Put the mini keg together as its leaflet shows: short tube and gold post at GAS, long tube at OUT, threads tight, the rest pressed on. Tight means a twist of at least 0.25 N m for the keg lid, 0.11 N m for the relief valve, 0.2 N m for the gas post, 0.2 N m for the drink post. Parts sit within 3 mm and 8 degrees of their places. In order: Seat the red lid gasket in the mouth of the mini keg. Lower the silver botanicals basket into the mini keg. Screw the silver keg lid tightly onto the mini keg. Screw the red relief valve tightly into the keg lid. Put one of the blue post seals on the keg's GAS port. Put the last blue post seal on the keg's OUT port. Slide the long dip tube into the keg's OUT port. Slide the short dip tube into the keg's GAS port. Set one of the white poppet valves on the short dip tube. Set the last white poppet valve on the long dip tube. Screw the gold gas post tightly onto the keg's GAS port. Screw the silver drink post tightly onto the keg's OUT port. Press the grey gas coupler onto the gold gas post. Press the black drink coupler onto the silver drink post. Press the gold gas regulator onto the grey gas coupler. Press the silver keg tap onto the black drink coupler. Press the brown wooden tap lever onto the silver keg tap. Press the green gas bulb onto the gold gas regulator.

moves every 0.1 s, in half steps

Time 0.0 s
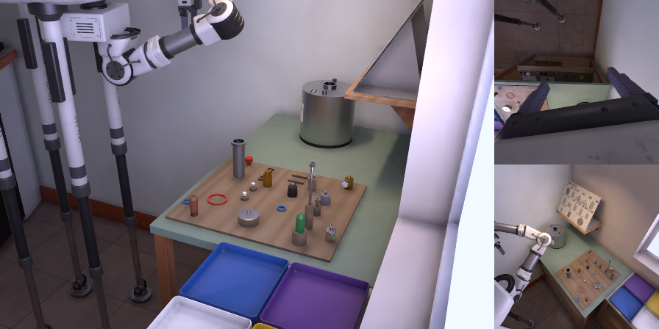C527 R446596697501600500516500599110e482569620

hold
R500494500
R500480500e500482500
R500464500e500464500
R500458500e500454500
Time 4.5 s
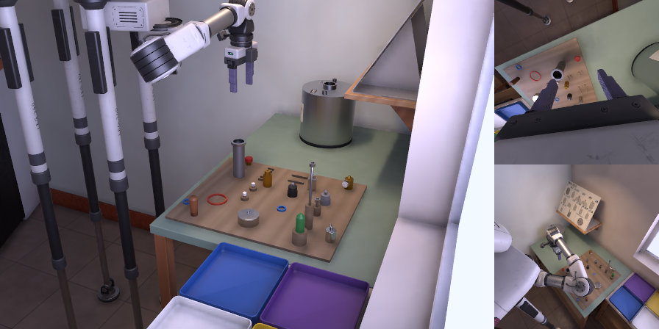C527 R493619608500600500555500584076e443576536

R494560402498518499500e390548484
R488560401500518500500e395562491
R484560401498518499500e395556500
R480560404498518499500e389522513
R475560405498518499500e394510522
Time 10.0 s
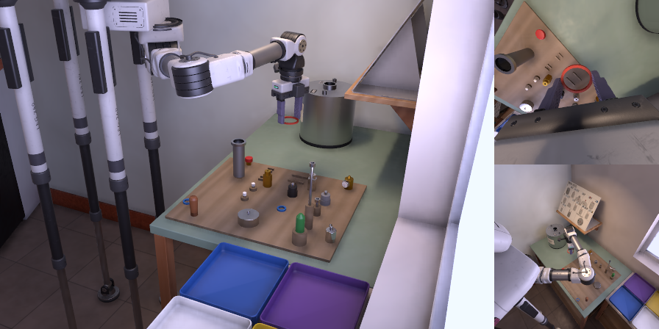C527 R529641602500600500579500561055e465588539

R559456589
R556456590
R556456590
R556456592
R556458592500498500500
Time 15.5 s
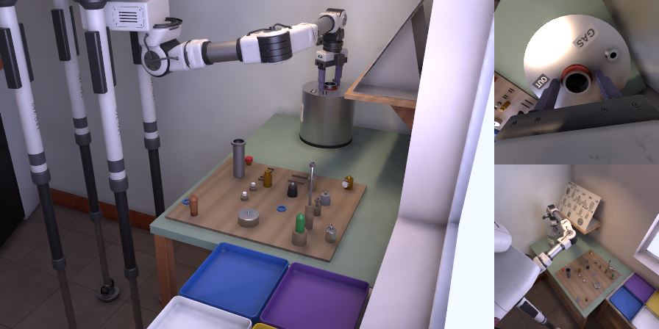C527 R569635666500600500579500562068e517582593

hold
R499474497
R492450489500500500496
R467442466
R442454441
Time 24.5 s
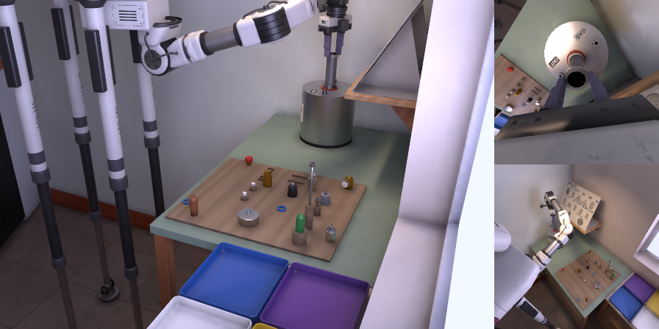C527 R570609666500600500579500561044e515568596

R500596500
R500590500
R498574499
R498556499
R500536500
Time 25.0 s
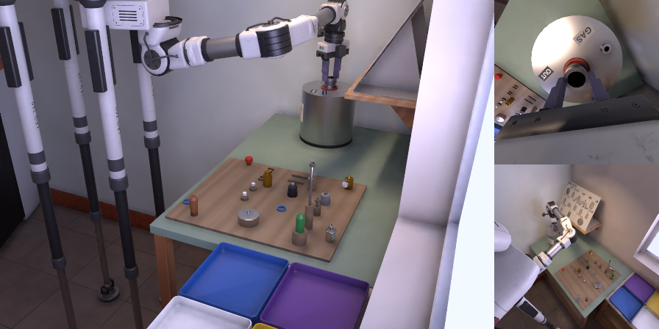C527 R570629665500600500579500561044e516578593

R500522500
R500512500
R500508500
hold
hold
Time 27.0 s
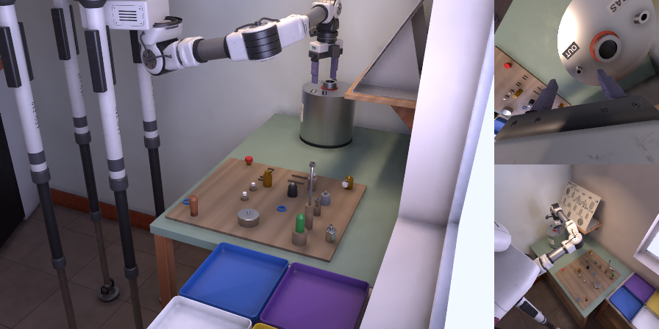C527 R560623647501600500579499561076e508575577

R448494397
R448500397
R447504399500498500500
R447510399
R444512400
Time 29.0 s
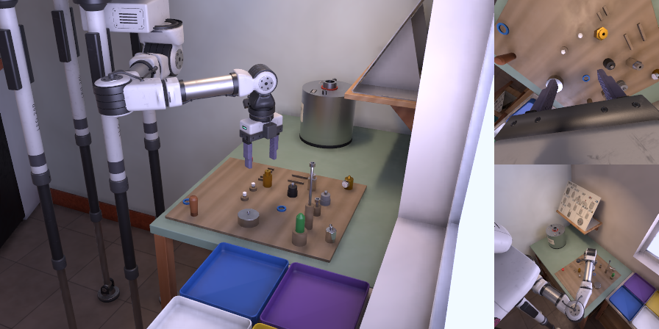C527 R506651547500600500578500562076e418597534

R466546401500498500500
R468548402
R472548406
R479544425
R487538449
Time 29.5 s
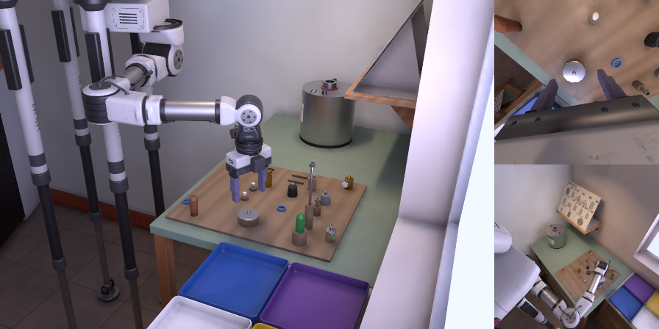C527 R499662526500600501578499563076e409603537

R494522475
hold
R501500498
R500500500
R500504500
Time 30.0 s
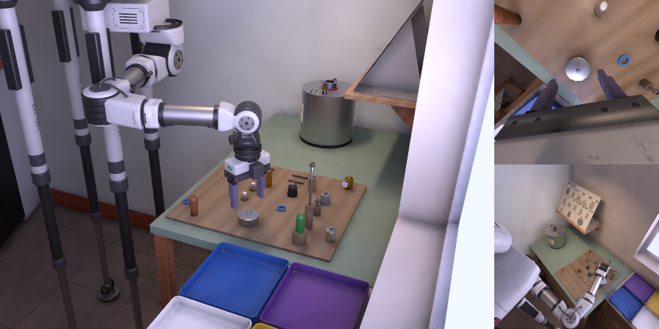C527 R498665523500600500578500563076e409604537

R501520503e504518502
R503538504
R503550504
R501552503
R499540502
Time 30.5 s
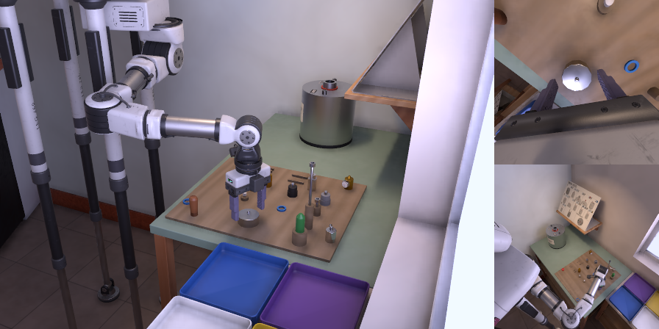C527 R498675524500600500578500563076e409609537

R500528500
R500516500
R500510500
hold
hold
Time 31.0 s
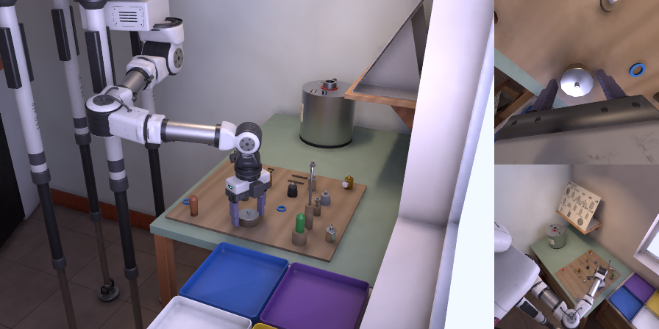C527 R498679524500600500578500563076e409611538

R500500500500500500468
hold
hold
hold
hold
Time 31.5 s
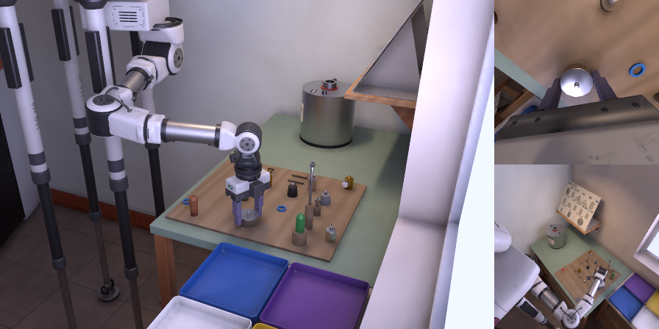C527 R498679524500600500578500563057e409611538

hold
hold
hold
R505480512
R513460528499498502500
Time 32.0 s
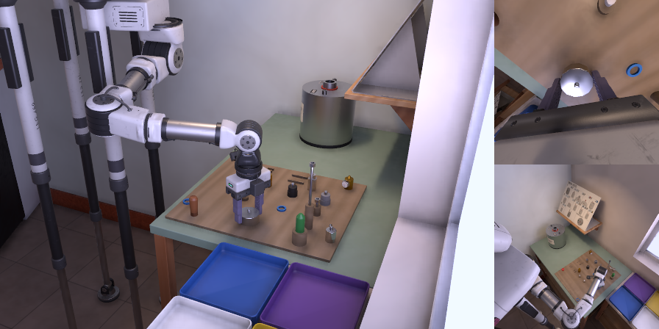C527 R499676525500600500578500563057e409611537

R526448557497490501500
R536448582500482500500e531482491
R542450596500476500500e543484490
R545450600500472500500e550480489
R547452601500468500500e561480490
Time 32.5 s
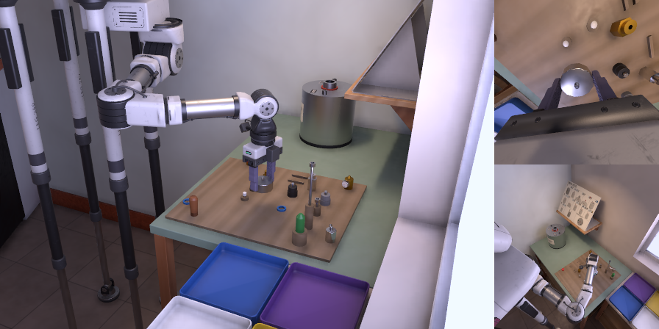C527 R508665544500600499567501574057e418605535

R547454601502466501500
R545454600502466501500
R545452600502464501500
R548450599500462500500
R548450597500462500500
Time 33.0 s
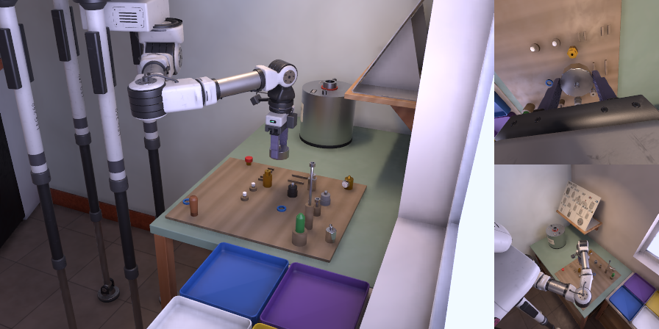C527 R520653570500600499540501592057e438599533

R549448595501462498500
R549446595503460499500
R549446595502460501500
R550448593500460500500e600480533
R551452596500460500500e599482539
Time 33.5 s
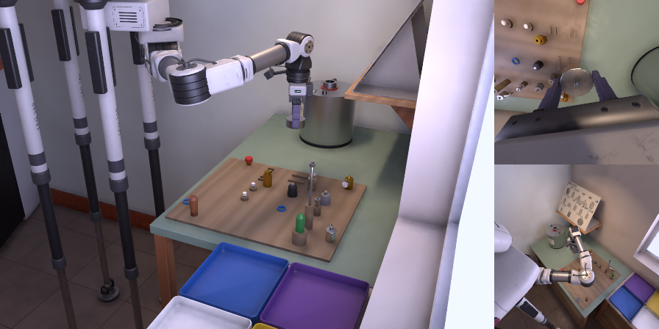C527 R533639594500600499506501600057e463592539

R550454598501460498500e595476546
R551458601501460498500
R551462601501460498500
R550464602500462500500
R548468603500464500500
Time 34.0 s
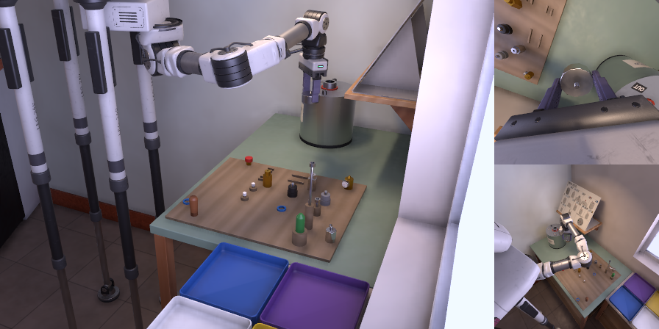C527 R548628622500600499468500595057e488586553

R548470603501466498500
R549474606501466498500
R549476606501468498500
R549478606500470500500
R549480606500474500500
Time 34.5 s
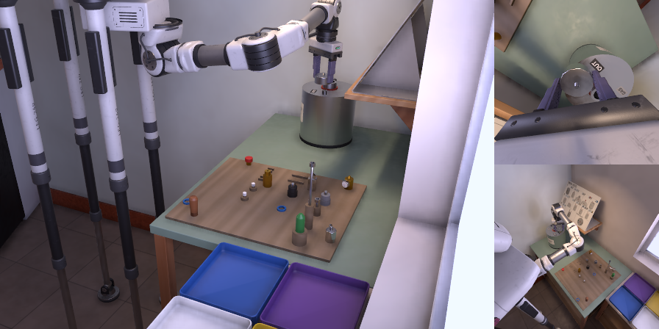C527 R561622649500600500442500582057e508581575

R545484604501478498500
R538492587501488498500
R529500563
R517504533
R507502512
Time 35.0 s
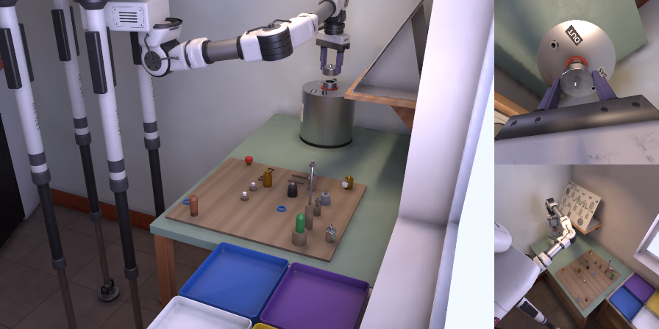C527 R569621666500600500436500577057e517580594

hold
hold
R499510497
R499522497
R499530497
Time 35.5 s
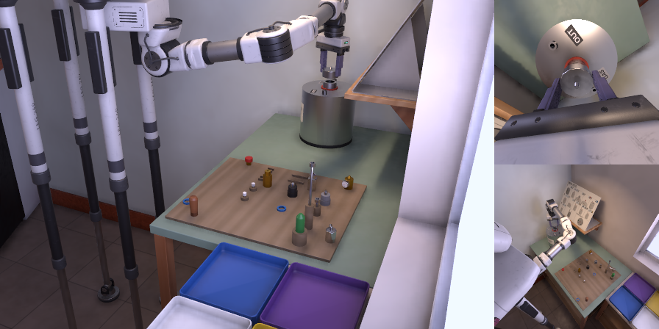C527 R569623666500600500436500577057e517581594

R500528500
R500522500
R500514500
R500508500
R500504500
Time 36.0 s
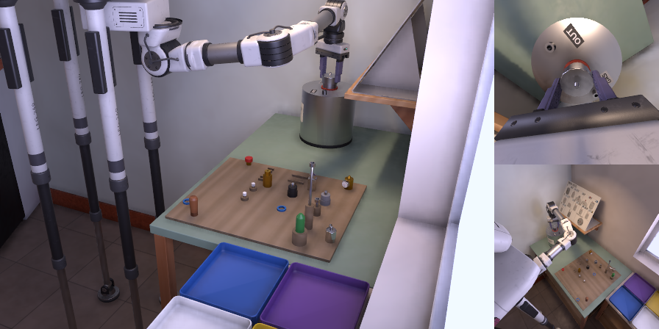C527 R569628666500600500436500577057e517583593

hold
hold
hold
R500506500
R500512500
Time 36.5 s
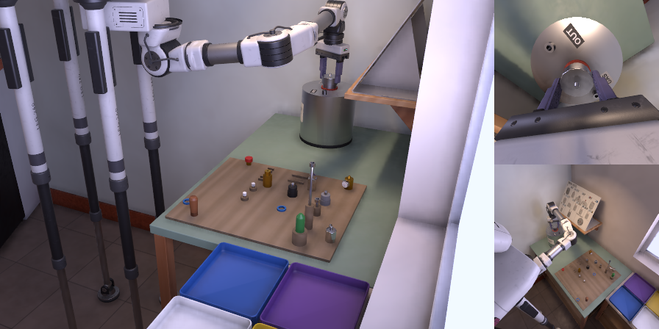C527 R569629666501600500436500577057e517584593

R500514500
R500508500
R500504500
R500502500
hold
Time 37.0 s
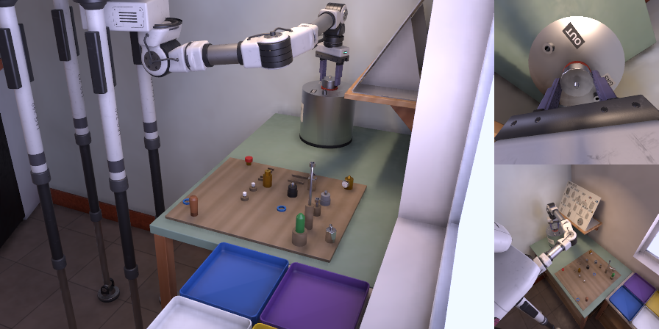C527 R569631666500600500436500577057e517585593

hold
R500502500498544499500
R500502500498590499500
R500502500498612499500
R500502500498614499500
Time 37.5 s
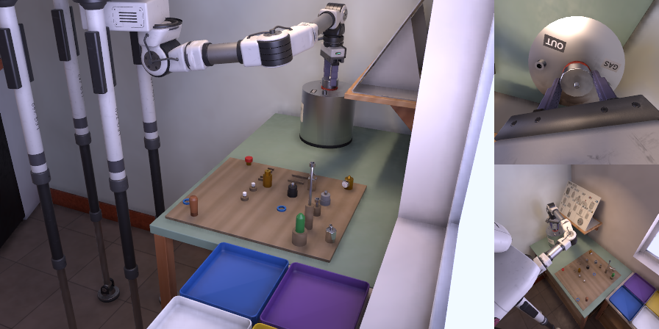C527 R569631666500600500481500598057e517584593

R500502500498614499500
R500502500498614499500
R500502500498614499500
R500502500500614500500
R500502500499614502500
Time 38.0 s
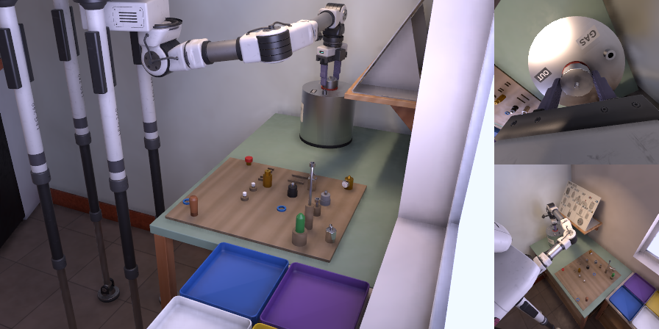C527 R569631666501600500580499561057e517581593

R502502501499616502500e499496502
R502502501499616502500
R500502500499614502500
R500502500499614502500
R500502500499614502500
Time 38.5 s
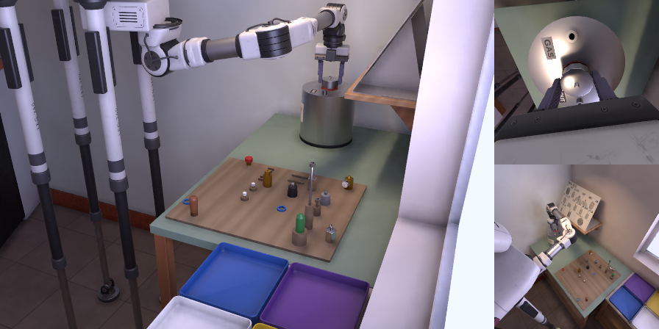C527 R570631666501600500593499464057e516578593

R500500500500614500500
R500500500500614500500
R500500500500614500500
R500500500500614500500
R500500500500614500500
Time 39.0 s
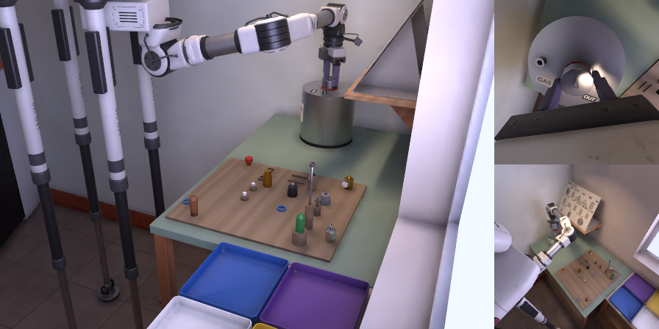C527 R570631666501600500519499402057e515574594

R500500500500614500500
R500500500500614500500
R500500500500614500500
R500500500500614500500
R500500500501614498500
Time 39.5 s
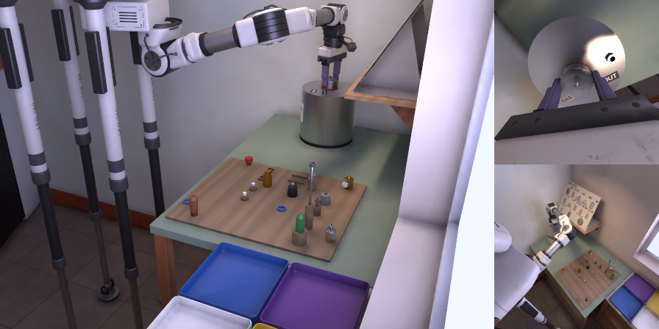C527 R570631666500600500434500425057e514569595

R500500500501616498500e496486500
R500500500501614498500e500506496
R500500500501614498500
R500500500501606498500
R500500500501570498500
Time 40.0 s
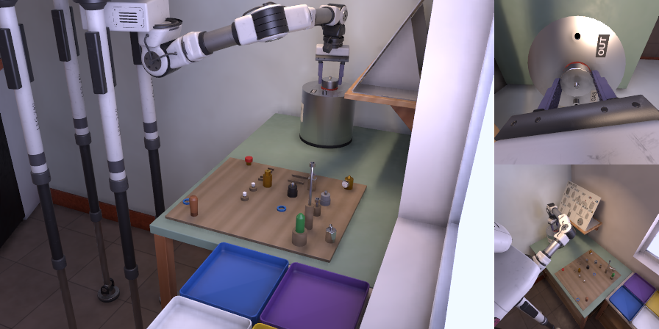C527 R569632665500600500402500522057e513567595

R500500500501528498500
hold
hold
R500500500500500500514
R500500500500500500507
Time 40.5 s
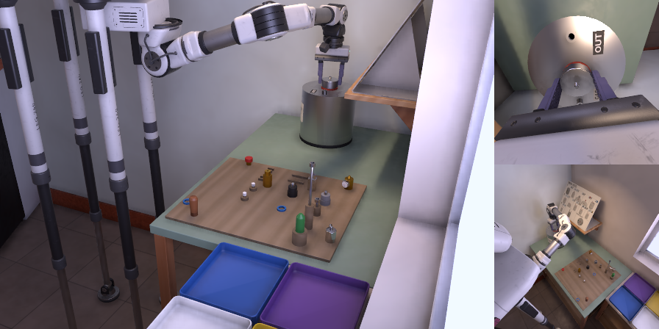C527 R569632665500600500404500527057e513566595

hold
hold
hold
hold
hold
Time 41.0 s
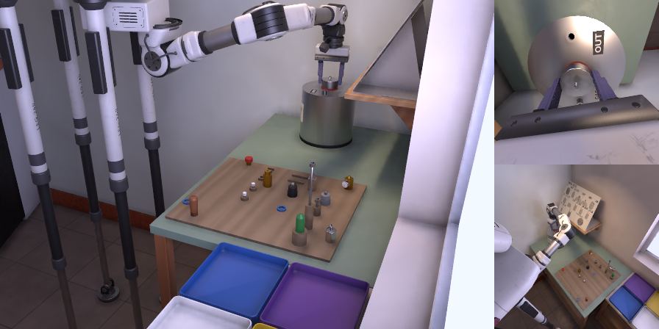C527 R569632665500600500404500527057e513566595

hold
hold
hold
R500500500501494498500
R502500501500456500500
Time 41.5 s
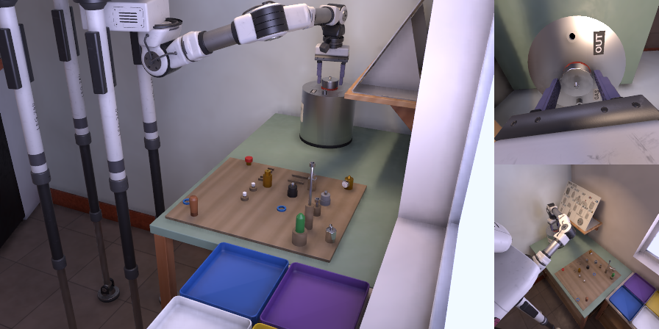C527 R569631665501600500403501523064e513566595

R502500501500416500500
R502500501500394500500
R500500500500390500500
R500500500500390500500
R500500500500390500500
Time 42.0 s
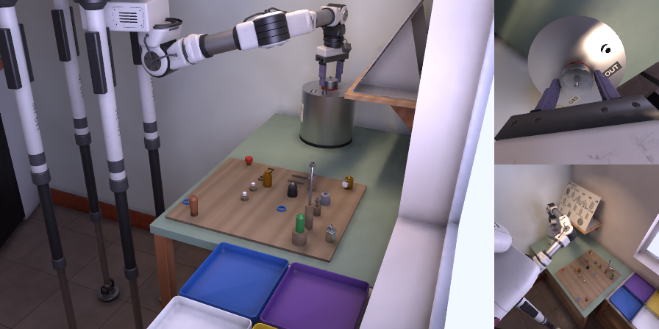C527 R570631666500600500424500435064e514571594

R500500500500390500500
R502500501500390500500
R502500501500390500500
R499500502500390500500
R499500502500390500500
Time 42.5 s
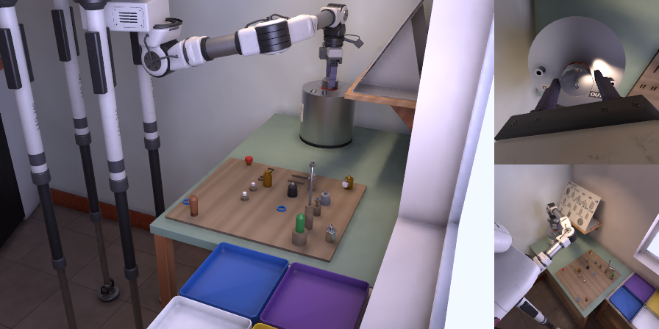C527 R570631666500600500501500400064e516575594

R499502502500390500500
R499500502500388500500
R500500500500388500500
R500500500500390500500
R500500500500390500500
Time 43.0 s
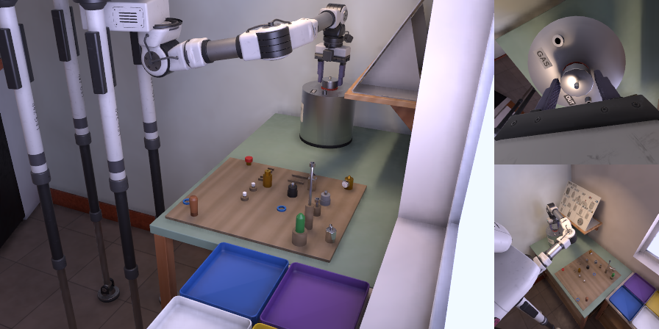C527 R570631666501600500589499454064e516579593

R498500499500390500500
R497500501502390501500
R497500501502390501500
R500500500500390500500
R501500498500390500500
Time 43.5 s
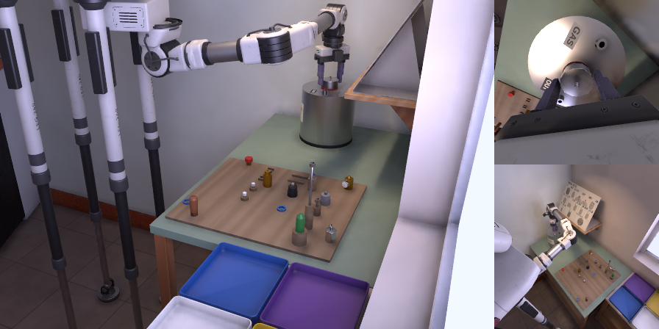C527 R569631666501600500588499548064e517582593

R500500500500388500500
R498500499500388500500
R498502499500390500500
R499502497500390500500
R501500498500390500500
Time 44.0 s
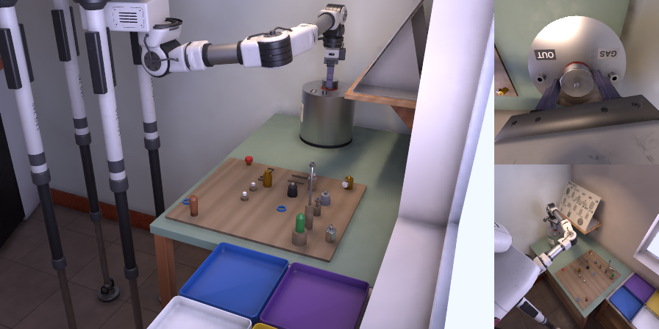C527 R569632666501600500508500600064e517584592

R500498500500390500500
R500500500500396500500
R500500500500432500500
hold
R500500500
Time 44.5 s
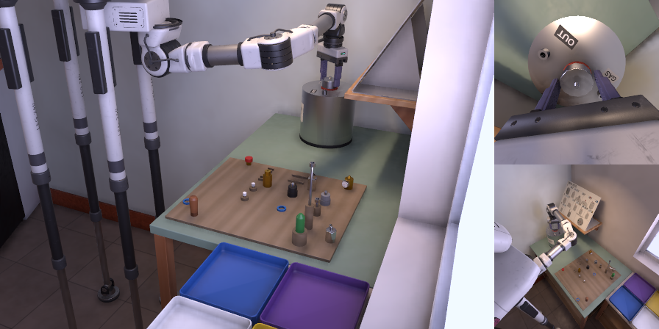C527 R569631666501600500451500587064e517586593

R500500500500500500495
hold
hold
R500500500500500500495
R500500500500500500495
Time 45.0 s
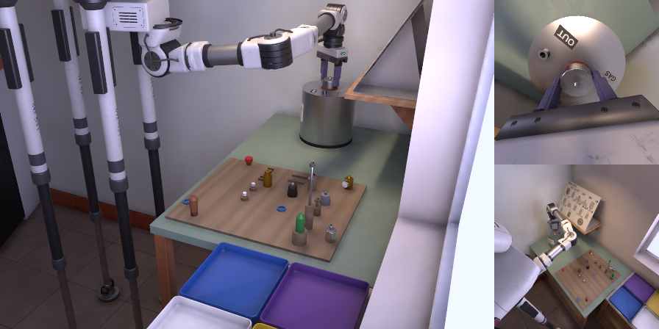C527 R569631666501600500451500587058e517586593

hold
R500500500498508499500
R500502500498544499495e500502500
R500502500500586500500
R500502500500608500500
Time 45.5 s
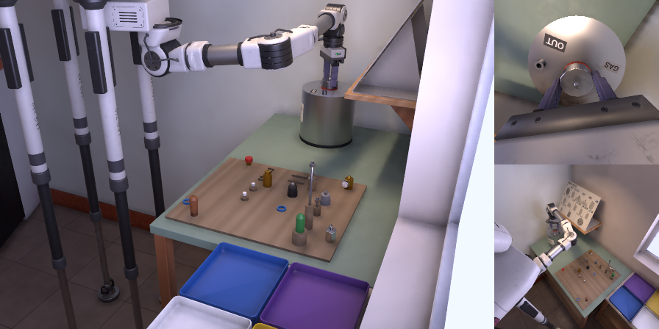C527 R569631666501600500489500599057e517586593

R500502500500612500500
R500502500500612500500
R500502500500612500500
R500502500500612500500
R500502500500612500500
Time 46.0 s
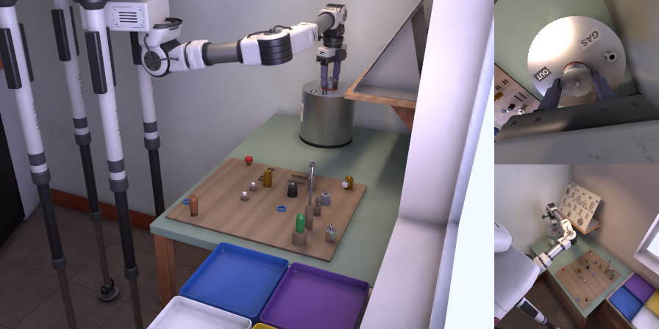C527 R569631666501600500577499564057e517583593

R500502500500612500500
R500502500500612500500
R500502500500612500500e501496503
R500502500500612500500
R500502500500612500500
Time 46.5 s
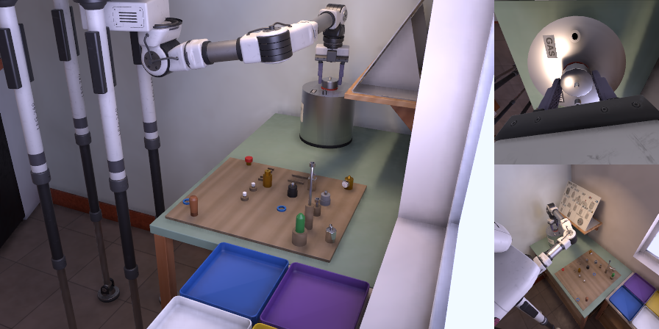C527 R570632666501600500595499470057e517581593

R500502500500612500500
R501502498500612500500
R501502498500612500500
R501502498500612500500
R500502500500612500500
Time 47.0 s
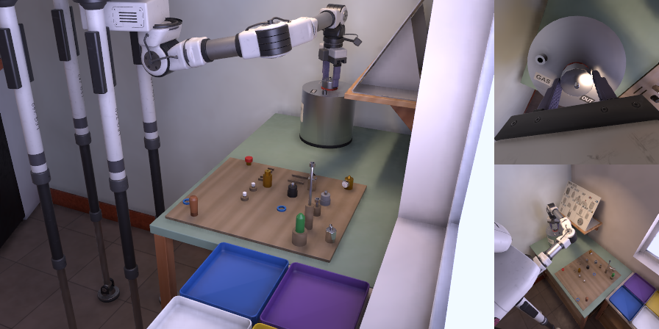C527 R570632666501600500527500404057e516577593

R500502500500612500500
R500502500500612500500
R500502500500612500500
R500502500500612500500
R500502500500612500500
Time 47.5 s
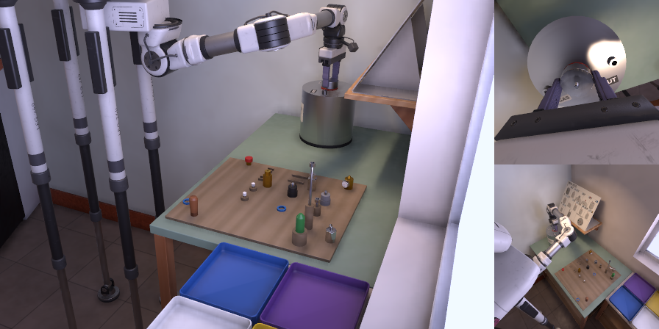C527 R570632666501600500434500425057e515573594

R500502500500612500500
R500502500500610500500
R500500500500612500500
R500500500500612500500e495484502
R500500500500604500500
